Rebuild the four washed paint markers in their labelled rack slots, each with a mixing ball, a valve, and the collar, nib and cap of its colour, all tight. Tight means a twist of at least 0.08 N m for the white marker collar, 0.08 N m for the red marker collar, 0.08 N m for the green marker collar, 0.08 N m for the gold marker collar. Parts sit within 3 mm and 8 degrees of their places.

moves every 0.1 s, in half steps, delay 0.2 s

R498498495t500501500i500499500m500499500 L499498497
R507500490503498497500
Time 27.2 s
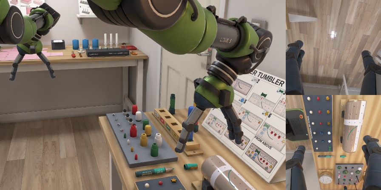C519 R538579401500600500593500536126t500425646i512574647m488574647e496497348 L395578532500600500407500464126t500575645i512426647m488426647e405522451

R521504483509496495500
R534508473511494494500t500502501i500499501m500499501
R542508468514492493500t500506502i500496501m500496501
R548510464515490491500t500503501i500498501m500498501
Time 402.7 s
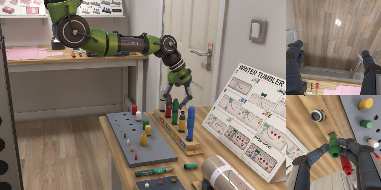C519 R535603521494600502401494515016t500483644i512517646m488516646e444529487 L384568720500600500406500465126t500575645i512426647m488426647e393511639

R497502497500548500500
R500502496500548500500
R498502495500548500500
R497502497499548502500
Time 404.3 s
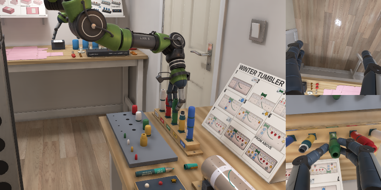C519 R535604521500600506472494596016t500483644i512517646m488516646e456525494 L384568720500600500406500465126t500575645i512426647m488426647e393511639

hold
hold
R499502497500508500500
R499502497500518500500
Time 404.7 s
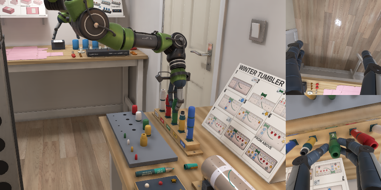C519 R534604520499600505480495598016t500483644i512517646m488516646e458524495 L384568720500600500406500465126t500575645i512426647m488426647e393511639

R497502497500530500500
R497502497500540500500
R497502497502546501500
R497500497500548500500
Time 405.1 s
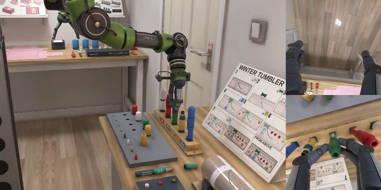C519 R535604520500600505489495599016t500483644i512517646m488516646e459524496 L384568720500600500406500465126t500575645i512426647m488426647e393511639

R497500497500550500500
R497500497500550500500
R497500497500550500500
R497500497500548500500
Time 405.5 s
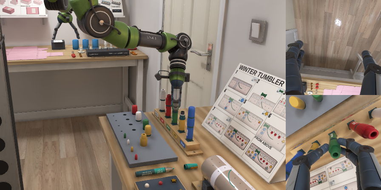C519 R534604520502600505516494599016t500483644i512517646m488516646e462522497 L384568720500600500406500465126t500575645i512426647m488426647e393511639

R496500498500548500500
R496500498502548501500
R498500499502548501500
R498502499502548501500
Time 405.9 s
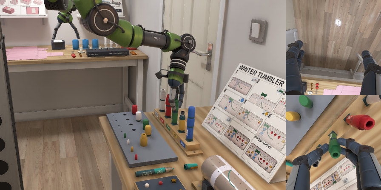C519 R534604520504600504544494590016t500483644i512517646m488516646e465521497 L384568720500600500406500465126t500575645i512426647m488426647e393511639

R498502499500548500500
R498500499500548500500
R499500497500548500500
R499500497502548501500
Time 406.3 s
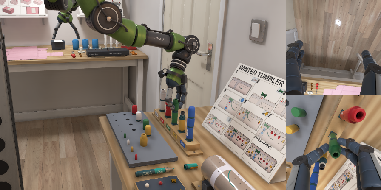C519 R534604520505600504568494573016t500483644i512517646m488516646e468519497 L384568720500600500406500465126t500575645i512426647m488426647e393511639

R499500497502548501500
R499500497500548500500
R498500499500548500500
R498500499500548500500
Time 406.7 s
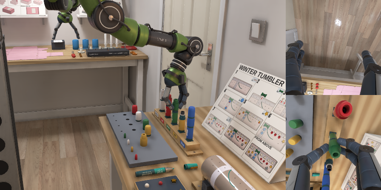C519 R534604520506600502586494550016t500483644i512516646m488516646e470519497 L384568720500600500406500465126t500575645i512426647m488426647e393511639

R499500497502550501500
R499500497502550501500
R499500497502548501500
R498500499500548500500
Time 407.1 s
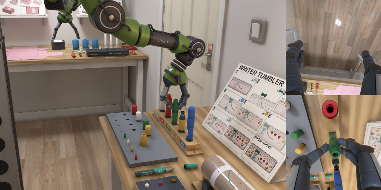C519 R534604521506600500597494523016t500483644i512516646m488516646e471518495 L384568720500600500406500465126t500575645i512426647m488426647e393511639

R498500499500548500500
R498500499500548500500
R500500500501548498500
R500500500501548498500
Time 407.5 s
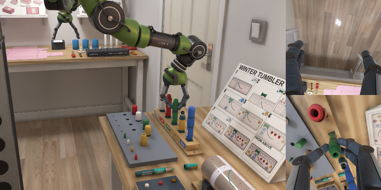C519 R534604521506600499600494494015t500483644i512516646m488516646e470519494 L384568720500600500406500465126t500575645i512426647m488426647e393511639

R500502500501548498500
R499502497502548501500
R499502497502548501500
R499500497502548501500
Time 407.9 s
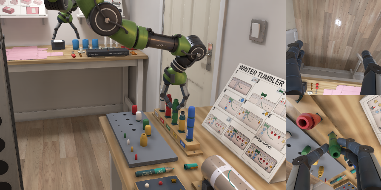C519 R534604521506600497594494466015t500483644i512516646m488515646e468520492 L384568720500600500406500465126t500575645i512426647m488426647e393511639

R499500497500548500500
R499500497500548500500
R501500498501548498500
R501500498501548498500
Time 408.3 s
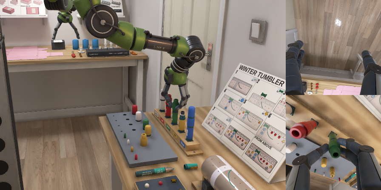C519 R534604521504600496580494440015t500483644i512516646m488515646e466522490 L384568720500600500406500465126t500575645i512426647m488426647e393511639

R499500497501548498500
R499500497500548500500
R501500498500548500500
R500500500500548500500
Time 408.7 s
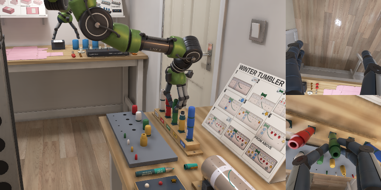C519 R534604521503600495559494420015t500483644i512516646m488515646e462524488 L384568720500600500406500465126t500575645i512426647m488426647e393511639

R501500498501548498500
R499500497501548498500
R499500497501548498500
R502498496501548498500
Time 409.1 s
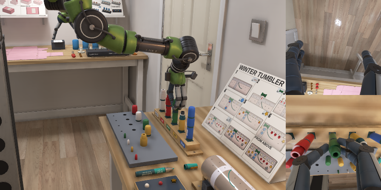C519 R534604521501600494534494406015t500483644i512516646m488515646e458525487 L384568720500600500406500465126t500575645i512426647m488426647e393511639

R500500496500548500500
R502500496500548500500
R499500497500548500500
R499500497501548498500
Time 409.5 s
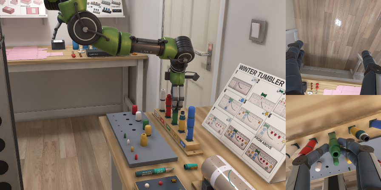C519 R534604521500600494505494400015t500483644i512516646m488515646e454527486 L384568720500600500406500465126t500575645i512426647m488426647e393511639

R499500497501548498500
R499500497501548498500
R499500497500548500500
R501500498500548500500
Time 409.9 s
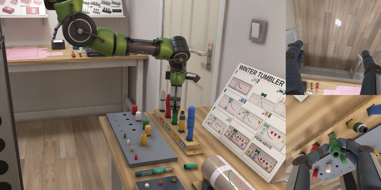C519 R534604521498600494476494403015t500483644i512516646m488515646e450528485 L384568720500600500406500465126t500575645i512426647m488426647e393511639

R501500498500548500500t500509497i500489496
R501500498500548500500
R499500497501548498500
R500500496501548498500
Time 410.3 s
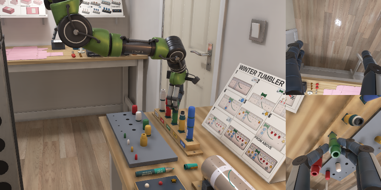C519 R534604521496600495449494414015t500483644i512516646m488515646e447528485 L384568720500600500406500465126t500575645i512426647m488426647e393511639

R500500496500548500500
R500500496500548500500
R501500498500540500500
R499500497498532499500
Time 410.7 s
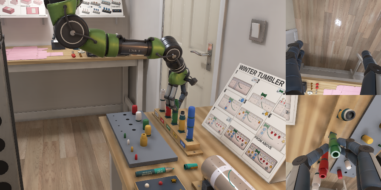C519 R534604521495600497427494432015t500483644i512516646m488515646e444529484 L384568720500600500406500465126t500575645i512426647m488426647e393511639

hold
hold
R499500497501502498500
hold
